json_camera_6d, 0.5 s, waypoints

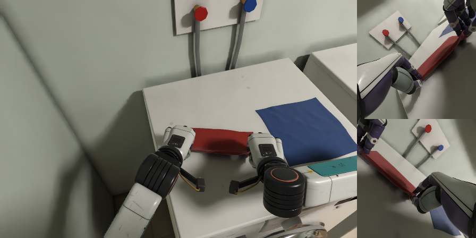R 203 95 676, 12 31 94, 0 -95 31, 0, tips 17 45 118, 21 59 122, 4 57 121, -12 55 120, -27 57 107. L 26 80 699, 12 31 94, -29 92 -26, 0, tips 15 -39 122, 21 -52 120, 4 -50 123, -12 -48 120, -28 -50 106. Camera 608, -5 -65 -76
{"right": {"position": [0.203, 0.095, 0.676], "rotation": [-0.993, 0.038, 0.109, -0.002, -0.950, 0.312], "gripper": 0.000, "thumb": [0.017, 0.045, 0.118], "index": [0.021, 0.059, 0.122], "middle": [0.004, 0.057, 0.121], "ring": [-0.012, 0.055, 0.120], "little": [-0.027, 0.057, 0.107]}, "left": {"position": [0.026, 0.080, 0.699], "rotation": [0.949, 0.244, -0.200, -0.292, 0.919, -0.263], "gripper": 0.000, "thumb": [0.015, -0.039, 0.122], "index": [0.021, -0.052, 0.120], "middle": [0.004, -0.050, 0.123], "ring": [-0.012, -0.048, 0.120], "little": [-0.028, -0.050, 0.106]}}

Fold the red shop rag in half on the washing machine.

{"right": {"position": [0.204, 0.095, 0.676], "rotation": [-0.993, 0.038, 0.109, -0.002, -0.950, 0.312], "gripper": 0.020, "thumb": [0.015, 0.027, 0.122], "index": [0.021, 0.068, 0.123], "middle": [0.004, 0.069, 0.123], "ring": [-0.012, 0.068, 0.120], "little": [-0.027, 0.067, 0.108]}, "left": {"position": [0.026, 0.080, 0.699], "rotation": [0.948, 0.245, -0.201, -0.293, 0.919, -0.265], "gripper": 0.014, "thumb": [0.015, -0.029, 0.122], "index": [0.021, -0.066, 0.122], "middle": [0.004, -0.062, 0.122], "ring": [-0.014, -0.068, 0.120], "little": [-0.028, -0.067, 0.108]}}
